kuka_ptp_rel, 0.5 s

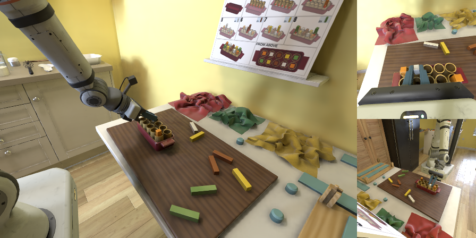R joints -40 11 143 -124 34 152, 474 216 89, 79 6 -61, 8 -100 0, 14. Torso joints 405. Camera 285 -316 404, 43 75 -51, 87 -49 1

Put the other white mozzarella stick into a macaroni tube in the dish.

PTP_REL {A1 0.00, A2 0.05, A3 -0.01, A4 -0.06, A5 0.01, A6 0.05}
GRIP(29.3)
